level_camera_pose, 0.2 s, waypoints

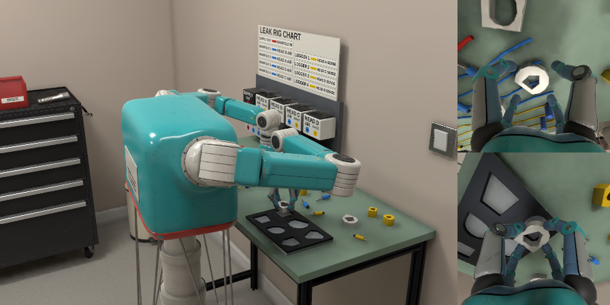R 162 705 1424, 0 100 0, 89 0 45, 39, tips 0 -25 123, 29 0 122, 0 27 122, -29 0 122. L 132 720 1692, 0 100 0, 74 0 -67, 74, tips 0 44 123, 44 0 123, 0 -44 123, -43 0 123. Base. Camera 752, -1 35 94, 100 2 0
R541676606500600500589500545039t500500500i500500500m500500500r500500500 L533680673500600500574500433074t500500500i500500500m500500500r500500500 B500500500

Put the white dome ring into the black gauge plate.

R541677606500600500589500545024t500515493i478500491m500478490r523500491
